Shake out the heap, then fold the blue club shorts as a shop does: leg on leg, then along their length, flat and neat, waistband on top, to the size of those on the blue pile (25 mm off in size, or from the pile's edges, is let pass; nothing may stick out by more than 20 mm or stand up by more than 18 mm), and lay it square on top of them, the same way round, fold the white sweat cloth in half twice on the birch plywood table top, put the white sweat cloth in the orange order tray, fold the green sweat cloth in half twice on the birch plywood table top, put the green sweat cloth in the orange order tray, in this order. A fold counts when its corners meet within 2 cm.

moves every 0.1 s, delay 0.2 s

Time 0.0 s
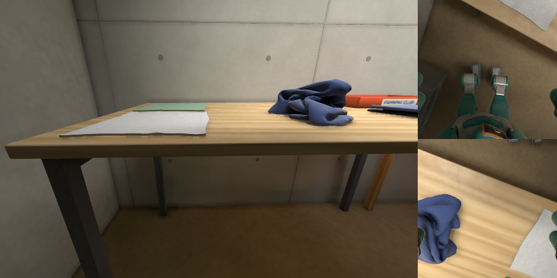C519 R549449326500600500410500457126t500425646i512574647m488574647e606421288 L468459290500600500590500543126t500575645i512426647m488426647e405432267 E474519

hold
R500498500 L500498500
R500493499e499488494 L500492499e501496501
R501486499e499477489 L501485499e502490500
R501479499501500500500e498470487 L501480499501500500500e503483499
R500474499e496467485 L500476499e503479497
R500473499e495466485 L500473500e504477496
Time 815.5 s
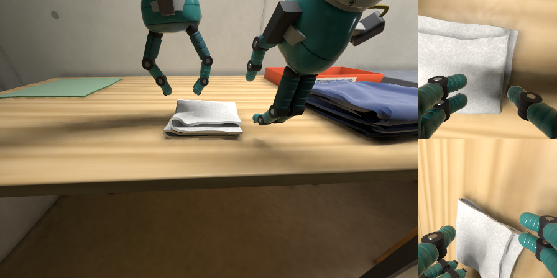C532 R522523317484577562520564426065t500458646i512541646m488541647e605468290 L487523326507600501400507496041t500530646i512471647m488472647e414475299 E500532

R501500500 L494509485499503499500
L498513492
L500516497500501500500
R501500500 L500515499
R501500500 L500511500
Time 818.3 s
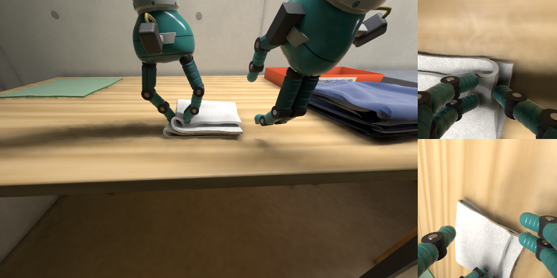C532 R523523317484577562520564426065t500458646i512541646m488541647e606468290 L486532320508600500400508500010t500513646i512485647m488487647e411481297 E500532

Lt500494500i500505500m500506500
Lt500494500i500505500m500506500
Lt500493499i500506499m500507499
Lt500495499i500507500m500508499
Lt500497498i500507499m500506498
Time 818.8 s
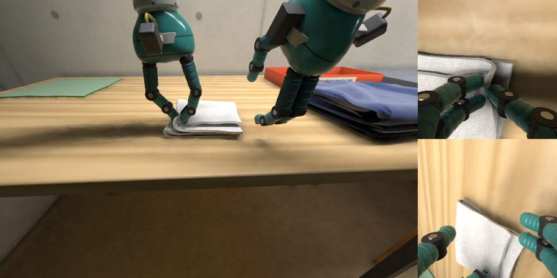C532 R523523317484577562520564426065t500458646i512541646m488541647e606468290 L486532320509600500400509500000t500508647i512489647m488492648e411481297 E500532

Li500508499m500504498
Li500509498
Lt500493497i500505498m500506498
Lt500489496i500507497m500509497
Lt500487494i500508495m500510496
hold
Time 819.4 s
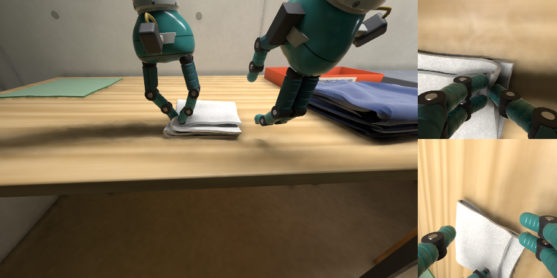C532 R523523317484577562520564426065t500458646i512541646m488541647e606468290 L486532320509600500400509500000t500509647i512492648m488494648e411481297 E500532

hold
Lt500488495
L500499500499500499500t500484492i500512495m500512494
L500498500t500480490i500515493m500515492
L500497501500500498500m500515493
L499495501500500498500m500515493
L499494500500500498500
L498495500500500497500
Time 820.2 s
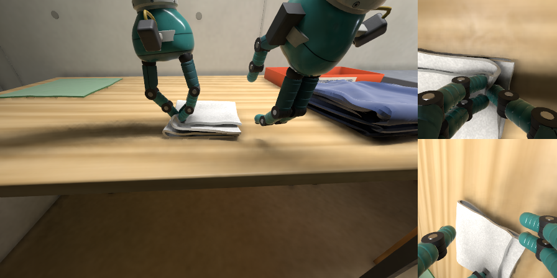C532 R523523317484577562520564426065t500458646i512541646m488541647e606468290 L486531320511599500401511500000t500508646i512492647m488495647e410481296 E500532

L498497500500500496500
L497498500500500495500
L496498500500500494500
L495499500500500493500
L495500500500500493500
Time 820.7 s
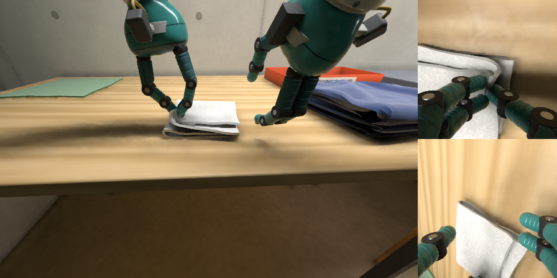C532 R523523317484577562520564426065t500458646i512541646m488541647e606468290 L485529320519598500402519500000t500508646i512492647m488495647e405482294 E500532

L495501500500500493500
L496501499500500493500
L496501499500500494500
L497501500500500495500
L498501500499500497500
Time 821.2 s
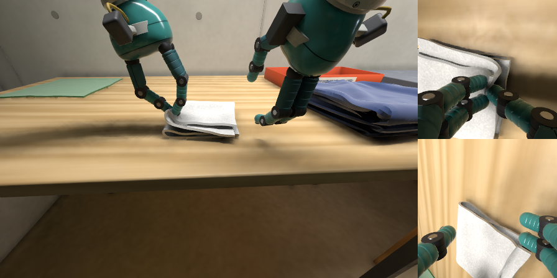C532 R523523317484577562520564426065t500458646i512541646m488541647e606468290 L483529320530595500405530500000t500508646i512492647m488495647e397484289 E500532

L499501500499500498500
L499501500500500499500
hold
hold
L502500500500499501500
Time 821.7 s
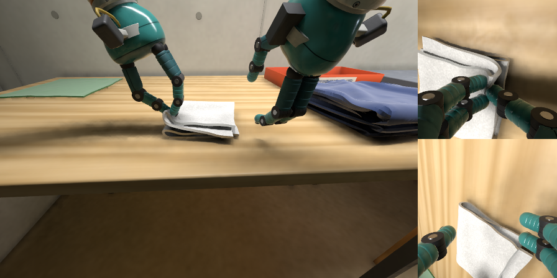C532 R523523317484577562520564426065t500458646i512541646m488541647e606468290 L482530320535594500406535500000t500508646i512492647m488495647e396485287 E500532

L504501500500498502500
L505501500499497502500
L504502500499497502500
L503503500499497502500
L503503500499497501500
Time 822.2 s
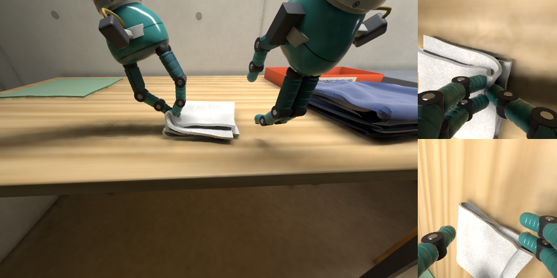C532 R523523317484577562520564426065t500458646i512541646m488541647e606468290 L484530320532595500405532496000t500508646i512492647m488495647e398485289 E500532

hold
hold
hold
R500500501 L500497501499501500500t500473484i500521489m500521489
R499500502499501500500 L500493503498502500500t500468479i500526486m500525486
R498501503498503500500 L501489505498503500500m500525485
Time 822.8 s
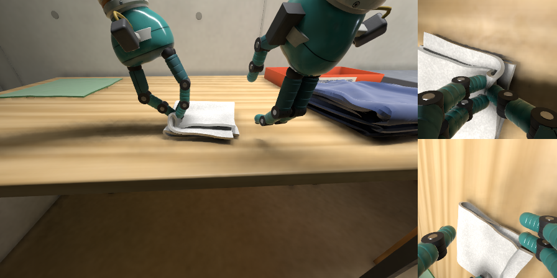C532 R523523317484577562520564426065t500458646i512541646m488541647e606468290 L485531320531595500405531493000t500507646i512492647m488495647e399485290 E500532

R498501503498503500500 L501487507497504500500m500519488
R497501503498503499500 L501485510496504500500m500512492
R497501504498504499500 L501484512495503500500
R497501504498504500500 L500485513494501500500
R497500503498503500500 L500486514494500501500
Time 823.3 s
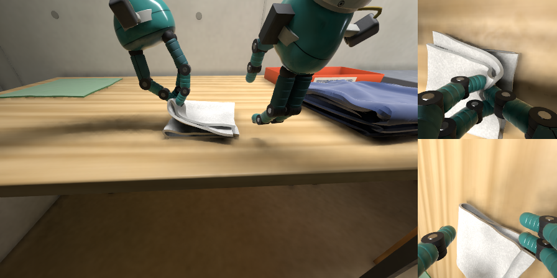C532 R522524319487579560516561423065t500458646i512541646m488541647e602468292 L485524323531595492405531497000t500504645i512492647m488507642e403482293 E500532

R498501503497504499500 L500487515494500501500
R498501504497504499500 L501489516495500500500
R497501504498504500500 L500491517496500499500
R497501504498503500500 L499493516497500499500
R497501504497503500500 L499494517498500499500
